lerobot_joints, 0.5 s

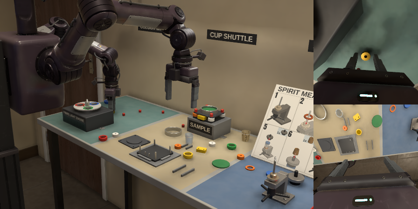R joints 7 131 -11 105 -77 39 103, 363 -495 1120, 0 0 -100, 0 -100 0, 110. L joints 106 26 -126 89 -61 15 105, 522 151 883, -1 0 -100, 74 67 0, 47. Torso joints 730. Base. Camera -482 -1312 1485, 64 71 -31, 75 -67 1
{"right_j1.pos": 7.3, "right_j2.pos": 131.4, "right_j3.pos": -10.6, "right_j4.pos": 104.5, "right_j5.pos": -76.7, "right_j6.pos": 39.2, "right_j7.pos": 102.6, "right_grip.pos": 100, "left_j1.pos": 105.7, "left_j2.pos": 25.5, "left_j3.pos": -125.9, "left_j4.pos": 89.1, "left_j5.pos": -61.5, "left_j6.pos": 14.6, "left_j7.pos": 104.7, "left_grip.pos": 43, "t1.pos": 729.6, "forward.pos": 0.0, "left.pos": 0.0, "turn_left.pos": 0.0}

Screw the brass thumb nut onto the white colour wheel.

{"right_j1.pos": 7.3, "right_j2.pos": 131.3, "right_j3.pos": -10.7, "right_j4.pos": 104.6, "right_j5.pos": -76.7, "right_j6.pos": 39.1, "right_j7.pos": 102.6, "right_grip.pos": 100, "left_j1.pos": 104.6, "left_j2.pos": 25.2, "left_j3.pos": -126.1, "left_j4.pos": 88.3, "left_j5.pos": -60.9, "left_j6.pos": 13.9, "left_j7.pos": 104.7, "left_grip.pos": 7, "t1.pos": 730.0, "forward.pos": 0.0, "left.pos": -0.1, "turn_left.pos": 0.0}
